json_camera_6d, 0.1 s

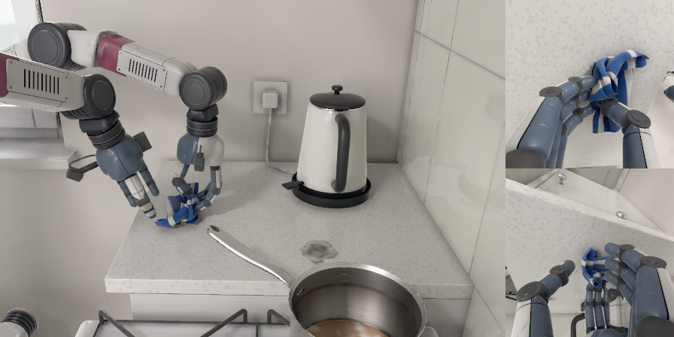R -204 64 917, 30 77 56, -39 -44 81, 41, tips 0 -30 145, 23 29 146, 0 29 146, -23 28 146. L -109 62 988, -8 91 42, -100 -8 -1, 2, tips 0 14 144, 23 -2 145, 0 -6 148, -23 2 145. Camera 1416, 0 -91 -41
{"right": {"position": [-0.204, 0.064, 0.917], "rotation": [-0.872, 0.459, -0.171, -0.390, -0.439, 0.810], "gripper": 0.041, "thumb": [0.000, -0.030, 0.145], "index": [0.023, 0.029, 0.146], "middle": [0.000, 0.029, 0.146], "ring": [-0.023, 0.028, 0.146]}, "left": {"position": [-0.109, 0.062, 0.988], "rotation": [-0.021, 0.417, -0.909, -0.997, -0.079, -0.013], "gripper": 0.002, "thumb": [0.000, 0.014, 0.144], "index": [0.023, -0.002, 0.145], "middle": [0.000, -0.006, 0.148], "ring": [-0.023, 0.002, 0.145]}}

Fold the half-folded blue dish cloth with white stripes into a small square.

{"right": {"position": [-0.191, 0.077, 0.929], "rotation": [-0.880, 0.461, -0.118, -0.350, -0.461, 0.815], "gripper": 0.042, "thumb": [0.000, -0.031, 0.145], "index": [0.023, 0.029, 0.146], "middle": [0.000, 0.029, 0.146], "ring": [-0.023, 0.029, 0.146]}, "left": {"position": [-0.109, 0.062, 0.988], "rotation": [-0.021, 0.417, -0.909, -0.997, -0.080, -0.014], "gripper": 0.000, "thumb": [0.000, 0.008, 0.142], "index": [0.023, -0.002, 0.146], "middle": [0.000, 0.000, 0.145], "ring": [-0.023, 0.003, 0.145]}}
